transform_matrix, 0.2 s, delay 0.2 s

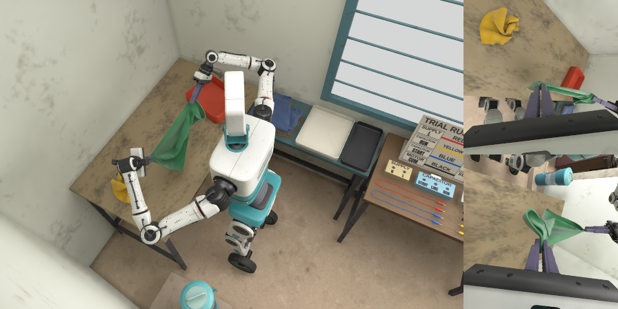R 450 -238 1144, 15 70 -70, 1 71 71, 8. L 467 165 1144, 16 -56 -81, 40 -71 58, 5. Base. Camera -322 742 2596, 26 -45 -85, -90 -43 -4
right matrix: -0.989 0.007 0.149 0.450 0.110 0.709 0.697 -0.238 -0.100 0.706 -0.701 1.144; gripper: 0.008
left matrix: 0.901 0.402 0.164 0.467 0.421 -0.712 -0.563 0.165 -0.110 0.576 -0.810 1.144; gripper: 0.005
base: 0.000 0.000 0.000

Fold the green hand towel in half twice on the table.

right matrix: -0.974 0.099 0.204 0.454 0.209 0.742 0.636 -0.227 -0.089 0.663 -0.744 1.094; gripper: 0.000
left matrix: 0.810 0.549 0.205 0.470 0.570 -0.658 -0.492 0.158 -0.136 0.516 -0.846 1.095; gripper: 0.006
